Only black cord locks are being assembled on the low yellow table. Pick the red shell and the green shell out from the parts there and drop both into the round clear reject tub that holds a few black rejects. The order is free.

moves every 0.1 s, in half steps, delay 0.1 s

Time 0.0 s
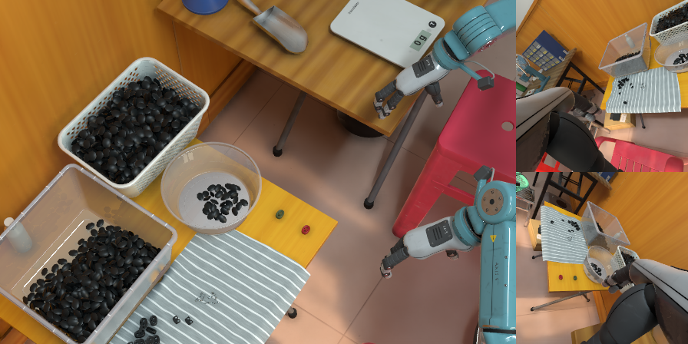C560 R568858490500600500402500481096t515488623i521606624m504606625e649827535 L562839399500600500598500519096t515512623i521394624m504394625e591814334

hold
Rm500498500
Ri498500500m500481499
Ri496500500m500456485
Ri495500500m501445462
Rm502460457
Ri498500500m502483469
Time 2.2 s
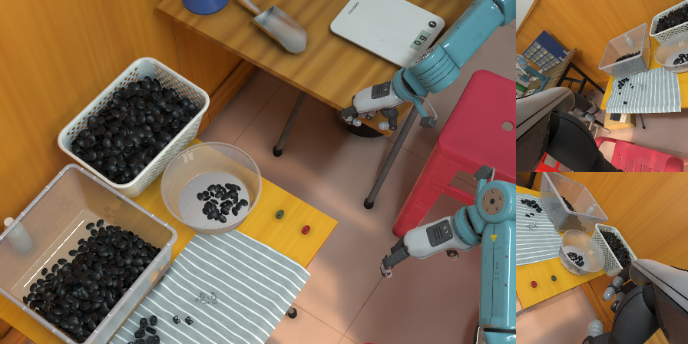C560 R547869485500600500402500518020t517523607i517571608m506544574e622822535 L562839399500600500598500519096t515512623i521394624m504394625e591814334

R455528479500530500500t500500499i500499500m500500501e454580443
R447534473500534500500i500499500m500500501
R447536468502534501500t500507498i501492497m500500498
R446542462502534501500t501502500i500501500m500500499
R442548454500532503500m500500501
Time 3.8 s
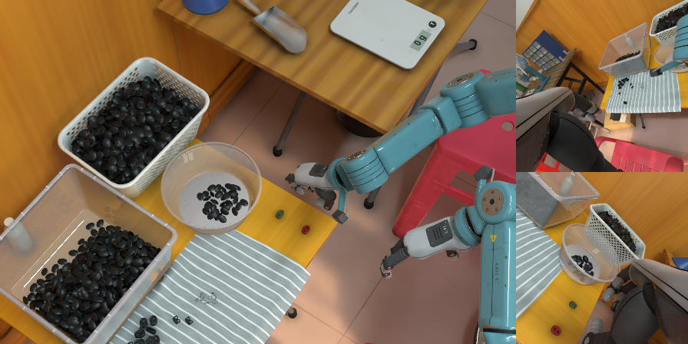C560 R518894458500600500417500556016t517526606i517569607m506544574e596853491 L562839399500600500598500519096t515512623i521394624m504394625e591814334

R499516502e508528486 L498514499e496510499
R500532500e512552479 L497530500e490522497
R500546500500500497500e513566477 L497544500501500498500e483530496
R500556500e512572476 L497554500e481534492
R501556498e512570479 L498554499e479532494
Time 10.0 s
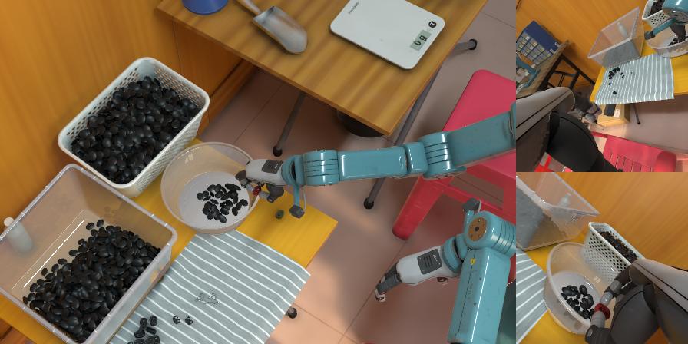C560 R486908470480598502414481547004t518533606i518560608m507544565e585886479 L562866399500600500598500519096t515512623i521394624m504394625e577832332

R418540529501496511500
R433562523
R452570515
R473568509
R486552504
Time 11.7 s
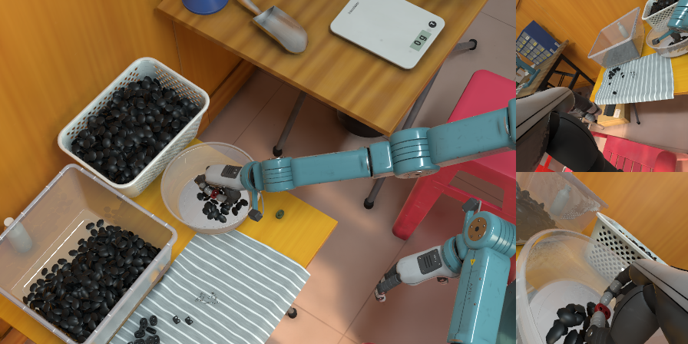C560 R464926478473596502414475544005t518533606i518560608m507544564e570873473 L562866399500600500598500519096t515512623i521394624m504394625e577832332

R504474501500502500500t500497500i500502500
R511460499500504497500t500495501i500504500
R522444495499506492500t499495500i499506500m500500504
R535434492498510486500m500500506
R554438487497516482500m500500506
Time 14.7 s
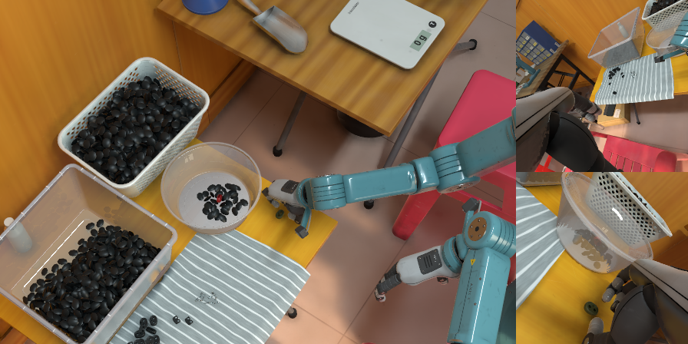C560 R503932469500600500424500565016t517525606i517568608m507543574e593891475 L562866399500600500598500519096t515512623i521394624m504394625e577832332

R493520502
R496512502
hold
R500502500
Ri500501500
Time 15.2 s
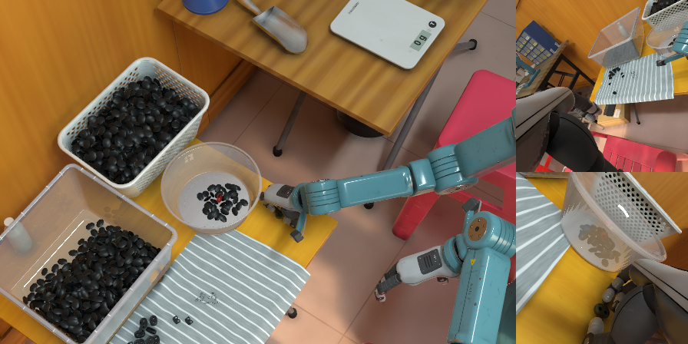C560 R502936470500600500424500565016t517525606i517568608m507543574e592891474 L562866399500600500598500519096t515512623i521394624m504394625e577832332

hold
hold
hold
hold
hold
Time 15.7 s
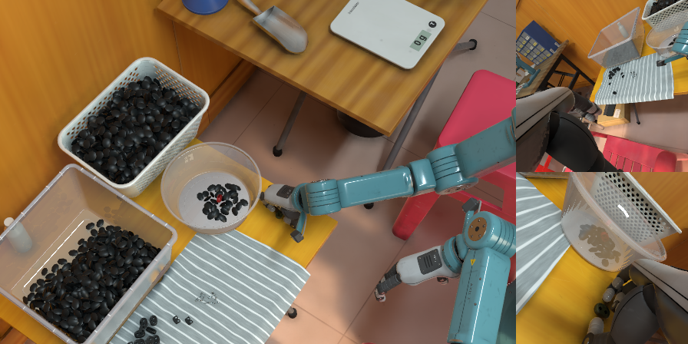C560 R502936470500600500424499565016t517525606i517568607m507543574e592891474 L562866399500600500598500519096t515512623i521394624m504394625e577832332

Ri500501501
hold
Rt500505500i500496501
hold
Rt501504500i501495500
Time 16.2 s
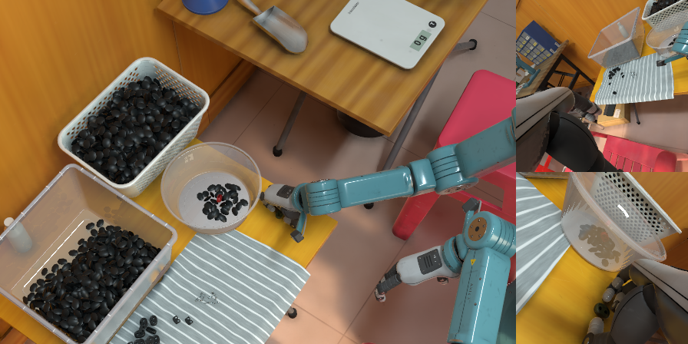C560 R502936470499600500424499565015t517526606i517568608m507543574e592891474 L562866399500600500598500519096t515512623i521394624m504394625e577832332

Rt501502500i501495500
Ri500495500
Rt500502500i500495500
R500502500t500503500i501495500
Rt499500500i500499500
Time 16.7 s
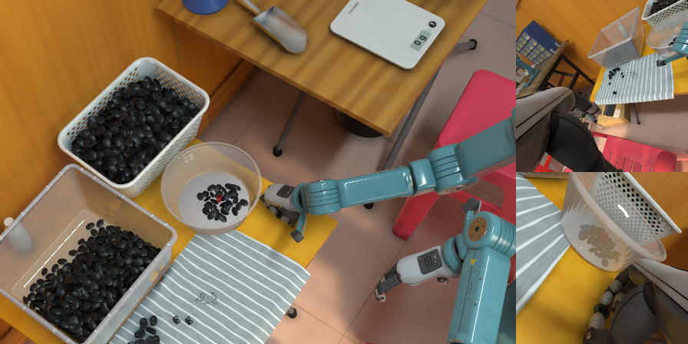C560 R502936470500600500424499565006t518531606i518560608m507543574e592891474 L562866399500600500598500519096t515512623i521394624m504394625e577832332

Rt500501499i500499499m500500499
Rt500502498i500498498m500500497
hold
Rt501503499i501496499m500500497
Rm500500497
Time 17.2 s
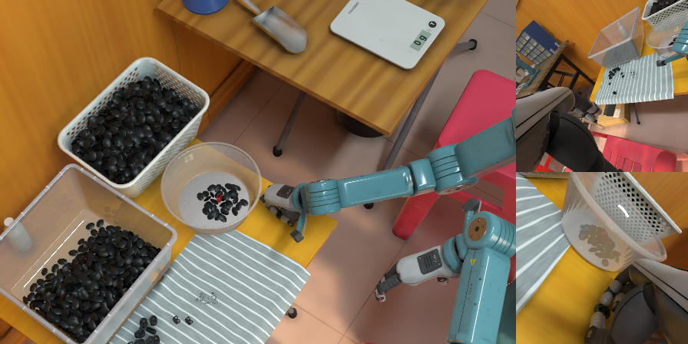C560 R502937470500600500424499565005t518532606i518560607m507543572e592891474 L562866399500600500598500519096t515512623i521394624m504394625e577832332

Rm500500497
Rm500500497
hold
Rt499502499m500500497
R501496498
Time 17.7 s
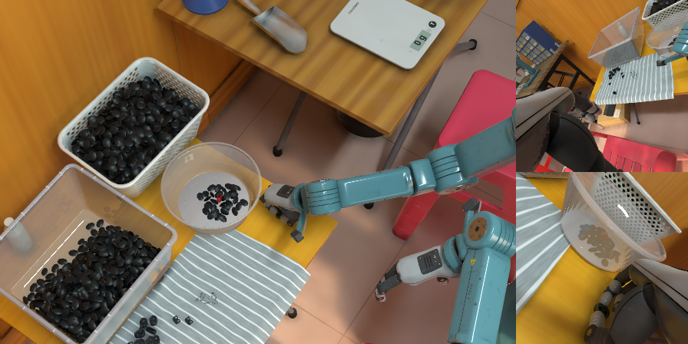C560 R502936470500600500424499565004t519532606i519560608m507543568e592891474 L562866399500600500598500519096t515512623i521394624m504394625e577832332

R504488498
R510472497m500501499
R515456497499498502500
R519440495501496506500
R525428494503494510500
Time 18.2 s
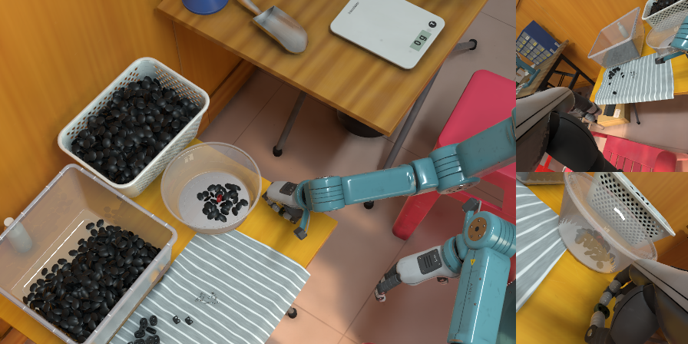C560 R504931469499600500423499564004t518533606i519560608m507544565e593892475 L562866399500600500598500519096t515512623i521394624m504394625e577832332

R519414495503492512500
R506408499503490515500
R468428508502488517500
R431456516502488517500
R409480522503492512500
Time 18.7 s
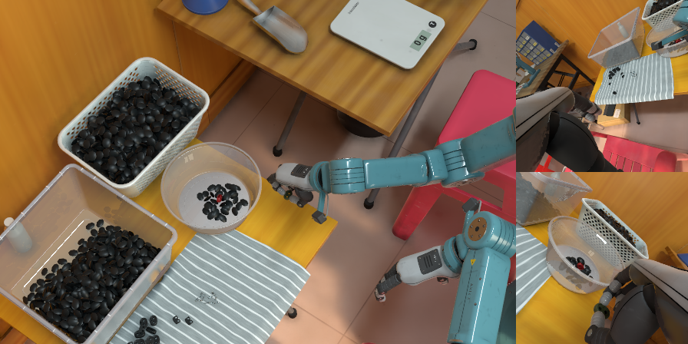C560 R504910469486599502419488558004t518533606i519560608m507544565e595892479 L562866399500600500598500519096t515512623i521394624m504394625e577832332

R402494524501496508500e438460501
R399506524
R402518524
R414542518
R430564514
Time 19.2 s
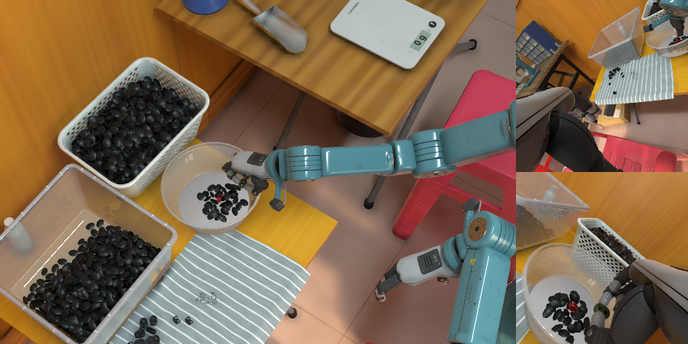C560 R479909475480598502418483554004t518533606i519560608m507544565e579881477 L562866399500600500598500519096t515512623i521394624m504394625e577832332

R454570509
R472564506
R485548503
R492532501
R497516500
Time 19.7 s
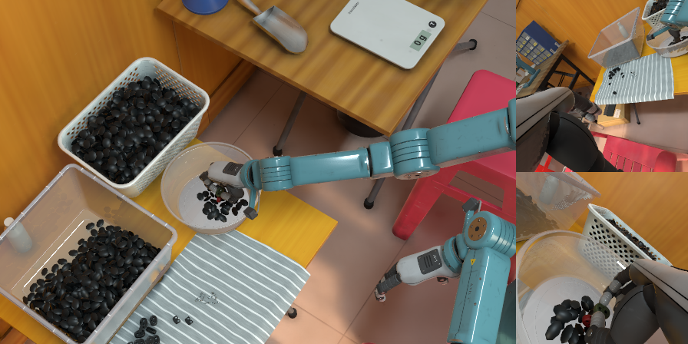C560 R467924478480598502418482554004t518533606i519560608m507544565e569872472 L562866399500600500598500519096t515512623i521394624m504394625e577832332

hold
hold
hold
hold
hold
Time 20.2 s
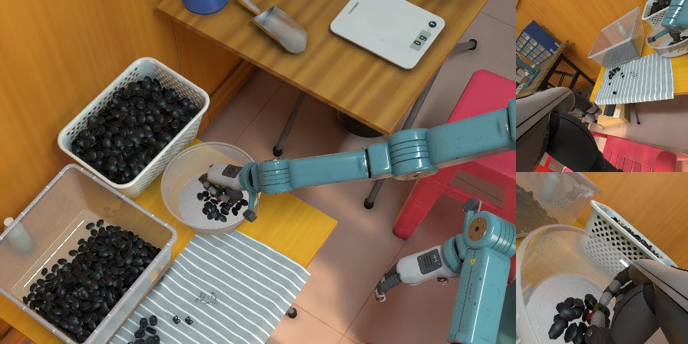C560 R467926478480598502418482554004t518533606i519560608m507544565e569871471 L562866399500600500598500519096t515512623i521394624m504394625e577832332

R500498500t500501499
R500496500t500501500i500498499
R500490500t500499500i500501500
R502484501500498500500
R502466501t500498500i500502500
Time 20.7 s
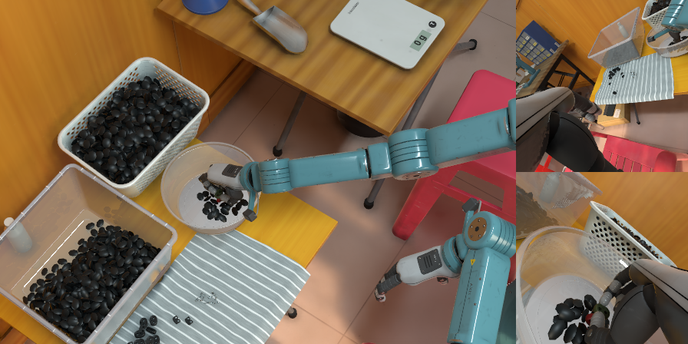C560 R467925478480598502418482554005t518532607i518560608m507544565e569871471 L562866399500600500598500519096t515512623i521394624m504394625e577832332

R503448500t500497500i500503500
R507428498500500497500t499492500i499509500m500499504
R515416494499500494500t499491500i498511500m500500506
R526410487499500494500m500500506
R535414482499500494500m500500505
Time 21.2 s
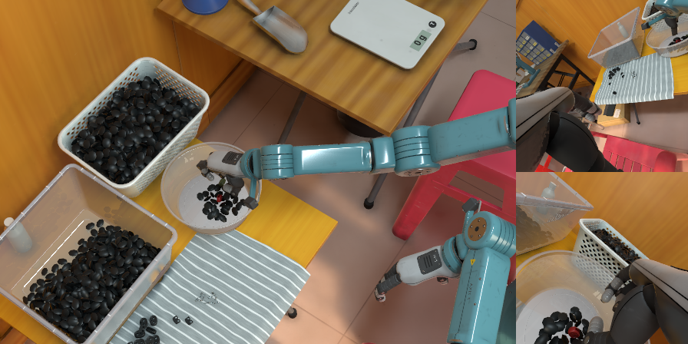C560 R469910477481598501417483553017t517524606i518569608m507543568e571873474 L562866399500600500598500519096t515512623i521394624m504394625e577832332

R539428480499502494500
R537446479m500500502e505504507
R528466484500500497500
R517480491
R508492493500500497500
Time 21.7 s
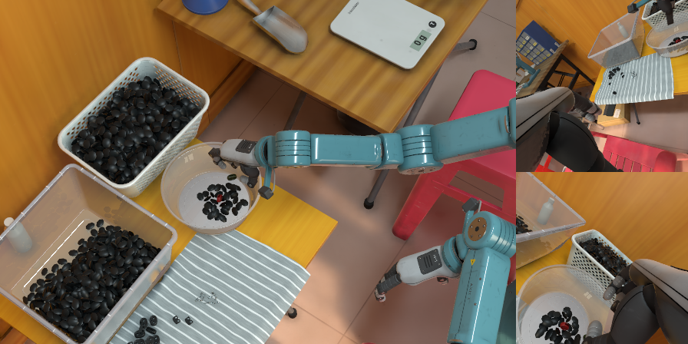C560 R478893473484599501417486554022t517521606i517573608m507544574e573875476 L562866399500600500598500519096t515512623i521394624m504394625e577832332

R502498497
hold
hold
hold
hold
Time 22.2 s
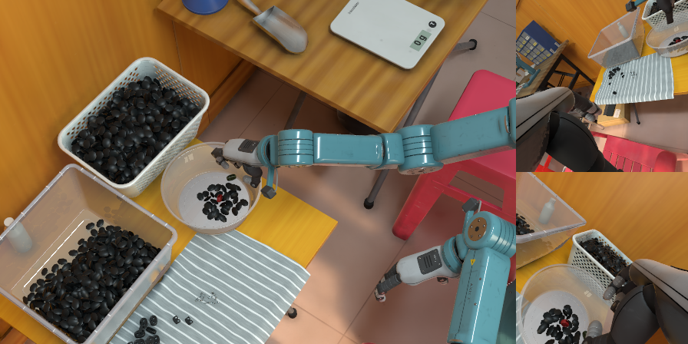C560 R479892472485599501417487554022t517521606i517573608m507544574e573875476 L562866399500600500598500519096t515512623i521394624m504394625e577832332

hold
hold
hold
hold
hold
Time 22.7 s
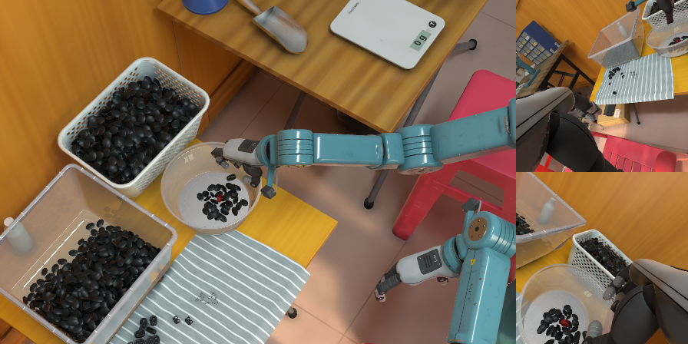C560 R479892472485599501417487554022t517521606i517573608m507544574e572875476 L562866399500600500598500519096t515512623i521394624m504394625e577832332

hold
hold
hold
hold
hold
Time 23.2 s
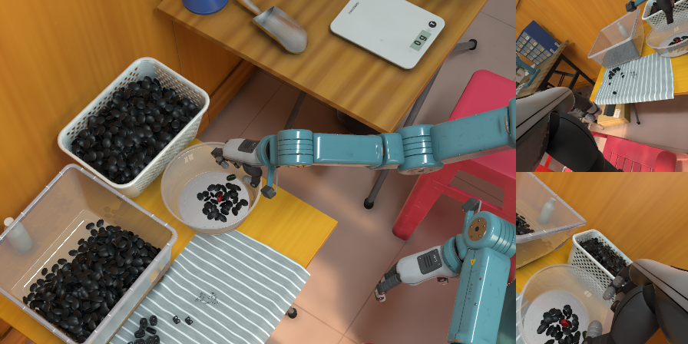C560 R479892472485599501417487554022t517521606i517573608m507544574e572875476 L562866399500600500598500519096t515512623i521394624m504394625e577832332

hold
hold
hold
hold
hold
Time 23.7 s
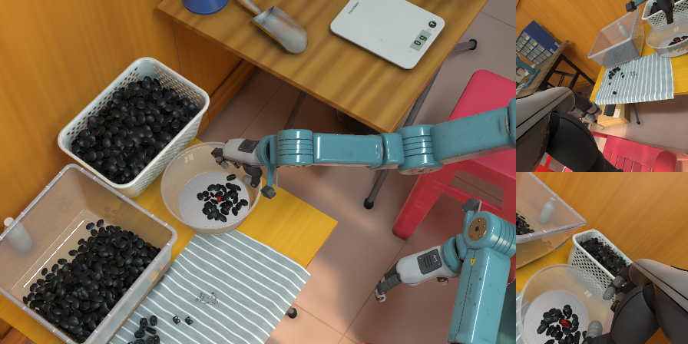C560 R479892472485599501417487554022t517521606i517573608m507544574e573875476 L562866399500600500598500519096t515512623i521394624m504394625e577832332

hold
hold
hold
hold
hold
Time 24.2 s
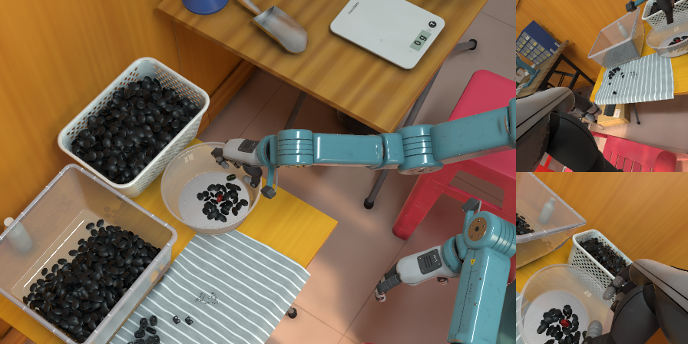C560 R479892472485599501417487554022t517521606i517573608m507544574e573875476 L562866399500600500598500519096t515512623i521394624m504394625e577832332

done
